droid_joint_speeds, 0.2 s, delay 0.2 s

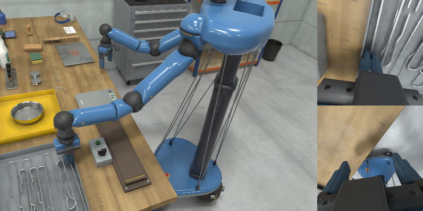R joints -21 48 66 0 -114 21, 637 3 964, 0 0 -100, 0 -100 0, 94. L joints 58 52 51 0 -103 79, 411 749 933, 0 0 -100, 67 74 0, 4. Torso joints 648. Camera -113 1382 1879, 20 -76 -62, -94 -34 11

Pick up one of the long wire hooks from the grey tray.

[0.00, 0.00, 0.00, 0.00, 0.00, 0.00, 0.00, 0.00, 0.02, -0.10, 0.00, 0.08, 0.00, 1.00, 0.000]
